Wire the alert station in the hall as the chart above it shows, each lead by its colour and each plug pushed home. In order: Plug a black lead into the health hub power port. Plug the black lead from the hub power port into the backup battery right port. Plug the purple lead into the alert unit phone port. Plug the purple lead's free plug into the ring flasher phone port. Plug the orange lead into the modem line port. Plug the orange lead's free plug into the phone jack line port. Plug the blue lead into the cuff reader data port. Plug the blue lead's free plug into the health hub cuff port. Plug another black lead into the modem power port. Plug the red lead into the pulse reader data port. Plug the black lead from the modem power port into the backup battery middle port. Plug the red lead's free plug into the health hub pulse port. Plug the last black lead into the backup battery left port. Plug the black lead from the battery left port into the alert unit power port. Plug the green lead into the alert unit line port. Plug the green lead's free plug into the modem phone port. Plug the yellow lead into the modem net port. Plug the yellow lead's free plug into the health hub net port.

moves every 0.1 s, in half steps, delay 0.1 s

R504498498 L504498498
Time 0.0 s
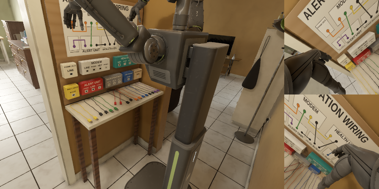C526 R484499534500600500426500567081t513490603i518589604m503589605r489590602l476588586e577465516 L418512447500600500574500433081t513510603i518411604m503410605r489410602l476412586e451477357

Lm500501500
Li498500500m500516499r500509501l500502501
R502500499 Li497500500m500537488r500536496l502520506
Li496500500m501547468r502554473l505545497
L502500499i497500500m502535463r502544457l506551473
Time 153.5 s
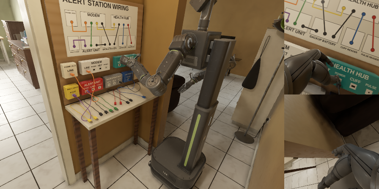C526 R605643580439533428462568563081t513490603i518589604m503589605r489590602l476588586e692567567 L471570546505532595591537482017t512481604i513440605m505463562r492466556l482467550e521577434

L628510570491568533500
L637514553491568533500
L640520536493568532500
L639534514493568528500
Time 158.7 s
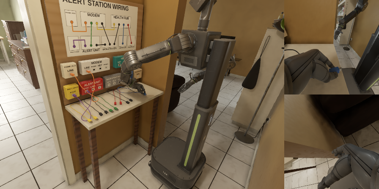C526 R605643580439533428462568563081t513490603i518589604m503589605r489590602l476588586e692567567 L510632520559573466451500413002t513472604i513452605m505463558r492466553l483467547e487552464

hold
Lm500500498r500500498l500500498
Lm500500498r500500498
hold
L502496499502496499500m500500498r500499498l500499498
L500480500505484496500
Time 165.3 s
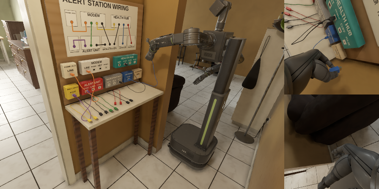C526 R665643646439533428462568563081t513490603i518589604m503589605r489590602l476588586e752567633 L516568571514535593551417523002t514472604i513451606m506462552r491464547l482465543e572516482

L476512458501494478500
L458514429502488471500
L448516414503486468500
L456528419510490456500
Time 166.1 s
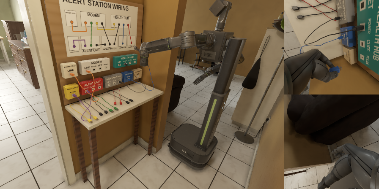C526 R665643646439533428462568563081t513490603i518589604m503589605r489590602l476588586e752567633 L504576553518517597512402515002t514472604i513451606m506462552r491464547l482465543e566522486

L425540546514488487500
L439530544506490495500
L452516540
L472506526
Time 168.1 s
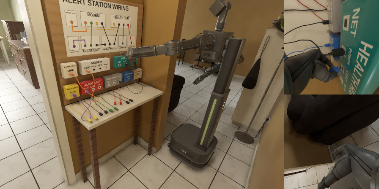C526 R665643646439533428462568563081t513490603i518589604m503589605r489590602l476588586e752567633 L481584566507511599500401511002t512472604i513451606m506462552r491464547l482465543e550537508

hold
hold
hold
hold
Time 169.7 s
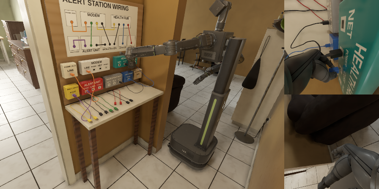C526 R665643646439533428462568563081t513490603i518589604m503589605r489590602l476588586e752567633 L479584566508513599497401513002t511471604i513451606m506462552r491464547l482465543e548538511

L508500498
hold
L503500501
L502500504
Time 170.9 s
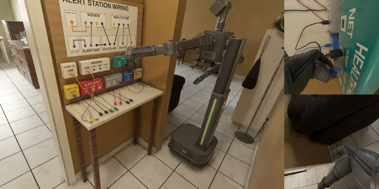C526 R665643646439533428462568563081t513490603i518589604m503589605r489590602l476588586e752567633 L479584566508513599497401513002t511471604i513451606m506462552r491464547l482465543e548538511

L496496511498500486500
L496496511499500487500
hold
L498496510
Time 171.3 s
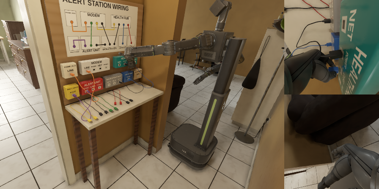C526 R665643646439533428462568563081t513490603i518589604m503589605r489590602l476588586e752567633 L479584566509513599489402514000t510469603i517451606m506462552r491464547l482465543e547539516

Lt507486495i500521491
hold
hold
Lt509485495i503520492
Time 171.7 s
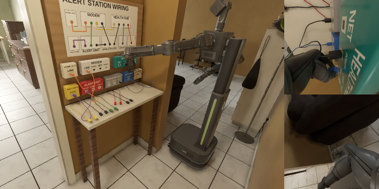C526 R665642646439533428462568563081t513490603i518589604m503589605r489590602l476588586e752567633 L479583567509513599488402514001t510469603i514450606m506462552r491464547l482465543e546539517

L498498510499500498500
L497496512495496494500
L496496515491494491500
L496496515491492491500
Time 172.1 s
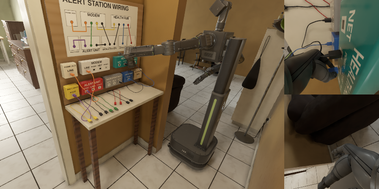C526 R665643646439533428462568563081t513490603i518589604m503589605r489590602l476588586e752567633 L479583567508514599486402515002t510471604i513451606m506462552r491464547l482465543e546539517

L495496513494494492500
hold
hold
hold
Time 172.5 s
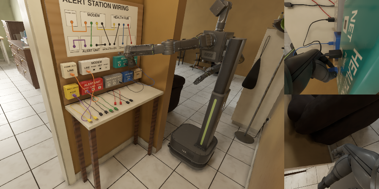C526 R665642646439533428462568563081t513490603i518589604m503589605r489590602l476588586e752567633 L479583567505517598481404518002t511471604i513451606m506462552r491464547l482465543e546538518

L494500511500504504500
L494500511502508508500t509483493i504520491
L493500512502510510500
L493502514502508510500
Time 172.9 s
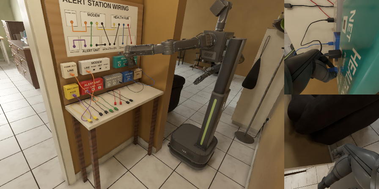C526 R665642646439533428462568563081t513490603i518589604m503589605r489590602l476588586e752567633 L478583567506517598483403518002t511471604i513451606m506462552r491464547l482465543e546538518

L493500514t508483494
hold
hold
hold
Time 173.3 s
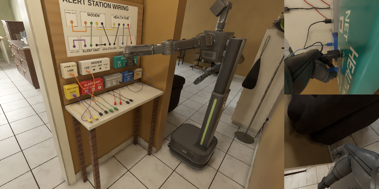C526 R665642646439533428462568563081t513490603i518589604m503589605r489590602l476588586e752567633 L478583567508516598487402517002t511471604i513451606m506462552r491464547l482465543e545538519

hold
hold
L496500515501504502500e496494515
L494500516503504501500t508481493i504520491e493492523
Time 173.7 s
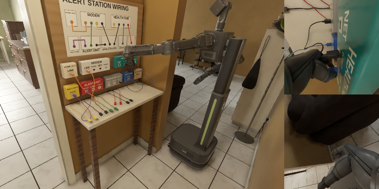C526 R665642646439533428462568563081t513490603i518589604m503589605r489590602l476588586e752567633 L478583567508516598487402517002t511471604i513451606m506462552r491464547l482465543e545538519

Le492492521
L494500516503502501500
hold
hold
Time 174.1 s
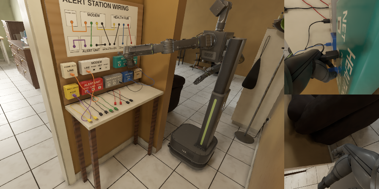C526 R665642646439533428462568563081t513490603i518589604m503589605r489590602l476588586e752567633 L477583568509515599488402516002t511471604i513452606m506462552r491464547l482465543e545537521

hold
L496498515
L497498512t505488496i502513495
L502498508t501497499i500503499
L507498506t500501500i500499500
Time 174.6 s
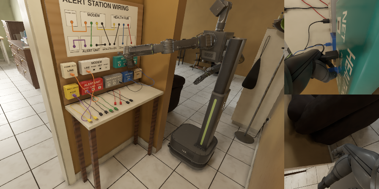C526 R665642646439533428462568563081t513490603i518589604m503589605r489590602l476588586e752567633 L477583568509514599488402515002t511471604i513451606m506462552r491464547l482465543e545537521

Lt501502500i500499500
L506498504t501502500i500499500
L504496500t501502500i500498500
L503496496t500506500i499493499m500500502r500500501l500500501
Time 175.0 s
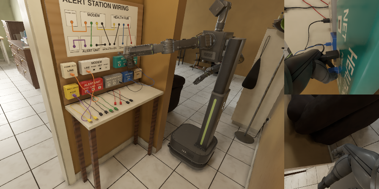C526 R665643646439533428462568563081t513490603i518589604m503589605r489590602l476588586e752567633 L478584568509514599488402515006t511474604i513449606m506462552r491464547l482465543e545537518

L501494488t501508500i500491499m500502504r500503503l500501504
L503494479t501505500m500501506r500502505
L508494465m500500503r500501503l500501502
L516492453m500500505r500500502l501502503
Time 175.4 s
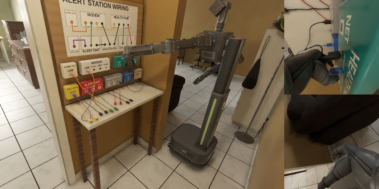C526 R665643647439533428462568563081t513490603i518589604m503589605r489590602l476588586e752567633 L478583565509514599488402515016t512481604i513441605m506463557r491467551l482466546e545537518

L524490442m500500504r500501502l501501503
L531490435m500500504r500500502
L538488429r500500502
L543484427l500500501
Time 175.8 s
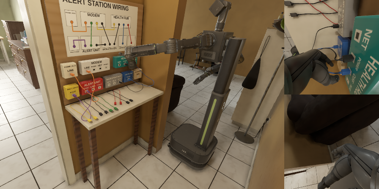C526 R665643646439533428462568563081t513490603i518589604m503589605r489590602l476588586e752567633 L482582555509514599488402515017t512481604i513440605m506463562r491467553l482468549e549535509

L553482424503498505500r500500502
L560474434505500515500
L561456465513510536500
L561440502518522549500
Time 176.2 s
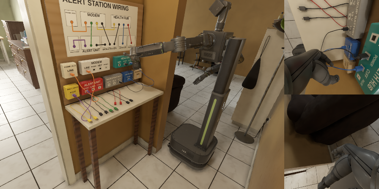C526 R665643646439533428462568563081t513490603i518589604m503589605r489590602l476588586e752567633 L491578542508513599495401514017t512481604i513440605m506463562r491467555l482468550e558529494

Re500500500 L562440537520534548500e549476453
L561450555519538540500
L555462556515536528500
L545474543511528519500
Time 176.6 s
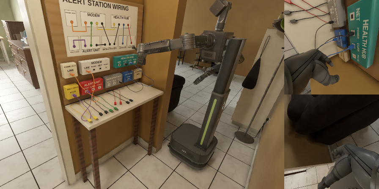C526 R665643646439533428462568563081t513490603i518589604m503589605r489590602l476588586e752567633 L503568548524506597524403501017t512481604i513440605m506463562r491467555l482468550e568524484

L527484525507518510500
L512492512503508505500
hold
hold
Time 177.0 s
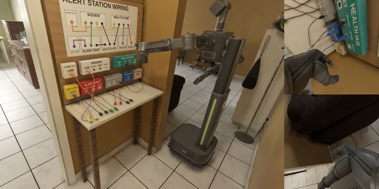C526 R665643646439533428462568563081t513490603i518589604m503589605r489590602l476588586e752567633 L507566553533505594530405495017t512481604i513440605m506463562r491467555l482468550e569523483

hold
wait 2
B500503500
B500508500
B500513500
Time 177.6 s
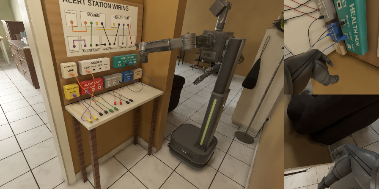C526 R664643646439532428462568563081t513490603i518589604m503589605r489590602l476588586e751567633 L507565552534505594530405495017t512481604i513440605m506463562r491467555l482468550e569523483

B500518500
B500523500
B500527500
B500531500
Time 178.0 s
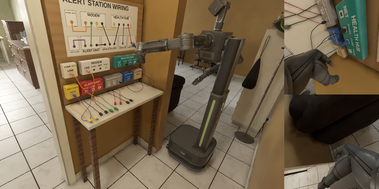C526 R658643640439533428462568563081t513490603i518589604m503589605r489590602l476588586e746567627 L501565546533505594530405495017t512481604i513440605m506463562r491467555l482468550e564523477

B500536501
B500540501
B500544500
B500548500
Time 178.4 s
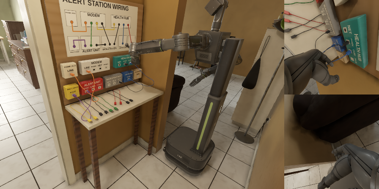C526 R647643628439533428462568563081t513490603i518589604m503589605r489590602l476588586e736567616 L490565534533505594530405495017t512481604i513440605m506463562r491467555l482468550e554523466

B500551500
B499554500
B499557501
B500560501
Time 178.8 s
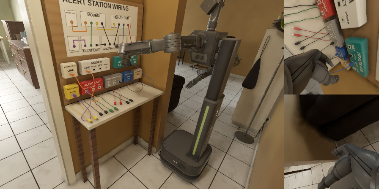C526 R632643611439533428462568563081t513490603i518589604m503589605r489590602l476588586e721567600 L475565517533505594530405495017t512481604i513440605m506463562r491467555l482468550e539523449

B500562500
B500563500
B500565501
B500566501
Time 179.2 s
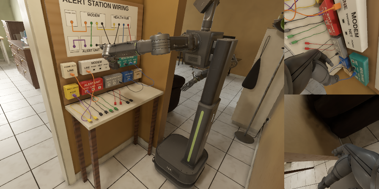C526 R613643590439533428462568563081t513490603i518589604m503589605r489590602l476588586e703567580 L456566496533505594530405495017t512481604i513440605m506463562r491467555l482468550e521523429

B500567500
B500568500
B500568500
B499567501
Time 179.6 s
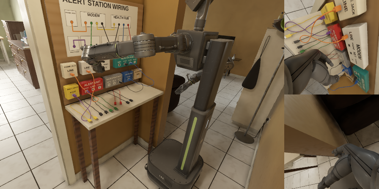C526 R593643568439533428462568563081t513490603i518589604m503590605r489590602l476588586e683567558 L437565474533505594530405495017t512481604i513440605m506463562r491467555l482468550e501523407

B499566501
B500566500
B500565500
B500563501
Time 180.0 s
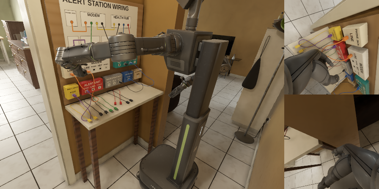C526 R574643546439533428462568563081t513490603i518589604m503589605r489590602l476588586e663567536 L417565452533505594530405495017t512481604i513440605m506463562r491467555l482468550e482523385

B500560501
B500558500
B500555500
B500552500
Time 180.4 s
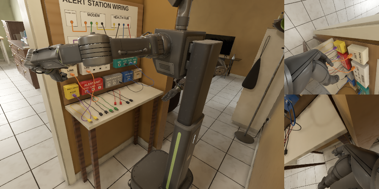C526 R556643527439533428462568563081t513490603i518589604m503589605r489590602l476588586e645567517 L399566432533505594530405495017t512481604i513440605m506463562r491467555l482468550e464523365

L503498501 B500549500
B500546500
B500542501
B499538501
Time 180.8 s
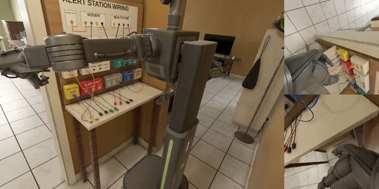C526 R542643511439533428462568563081t513490603i518589604m503589605r489590602l476588586e631567500 L385566416533505594530405495017t512481604i513440605m506463562r491467555l482468550e449523349

B499534500
B500530500
B500525500
B500520500
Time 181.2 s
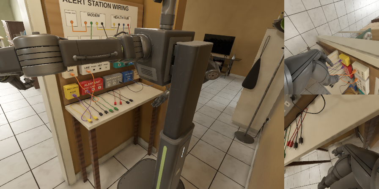C526 R532643500439533428462568563081t513490603i518589604m503589605r489590602l476588586e621567489 L376566405533505594530405495017t512481604i513440605m506463562r491467555l482468550e439523337

B500515500
B500510500
B500505500
hold
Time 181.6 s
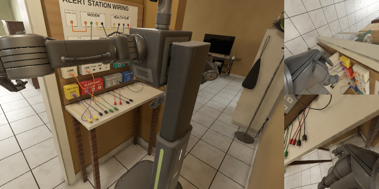C526 R528643496439533428462568563081t513490603i518589604m503589605r489590602l476588586e616567484 L372566401533505594530405495017t512481604i513440605m506463562r491467555l482468550e435523332

hold
hold
hold
hold
